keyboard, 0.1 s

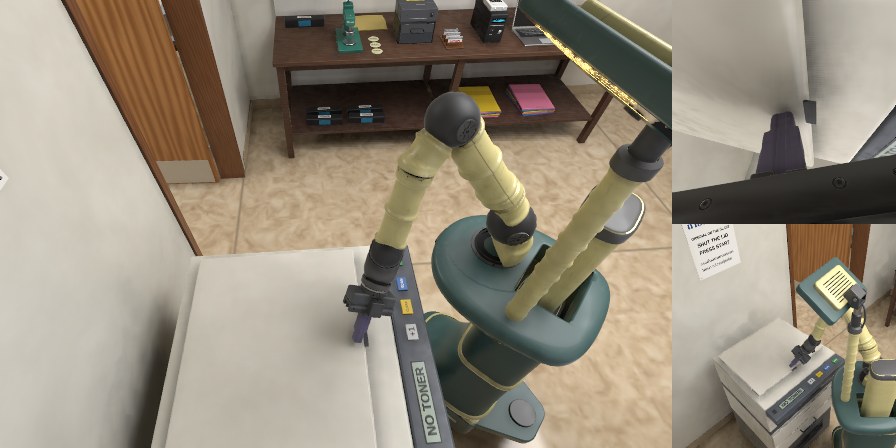R 46 869 359, -28 76 -58, 92 40 7, 0. Camera 1867, -1 78 63, 100 1 0

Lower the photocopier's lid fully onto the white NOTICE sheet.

> f2
